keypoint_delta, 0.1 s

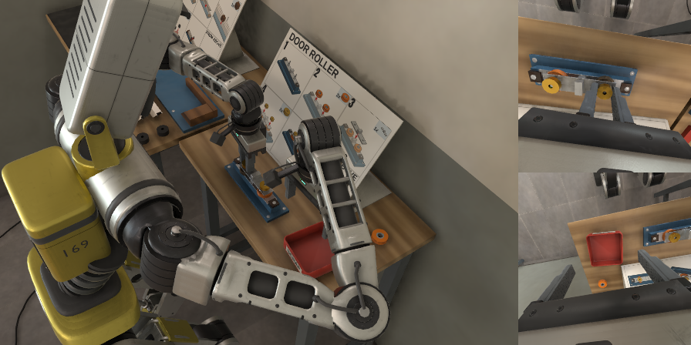R 109 788 606, 0 100 0, -56 0 83, 110. L -18 906 850, 0 100 0, -45 0 89, 24. Base. Camera 970, 1 74 67, 100 -1 0

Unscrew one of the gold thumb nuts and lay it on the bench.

L500500500497500493502500507
